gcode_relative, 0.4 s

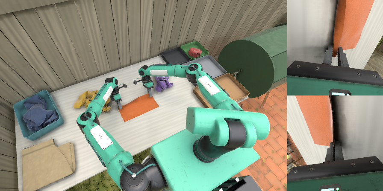R 608 -111 19, -56 0 -83, 83 -1 -56, 2. L 610 150 21, -56 0 -83, -83 0 56, 15. Base. Camera 47 252 1067, 47 -25 -85, -44 -90 2

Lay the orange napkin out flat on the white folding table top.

T1 G91 G1 X1.4 Y0.1 Z0.3 A0.0 B0.0 C0.0 S9.4
T2 G91 G1 X0.9 Y0.2 Z0.1 A0.0 B0.0 C0.0 S9.5
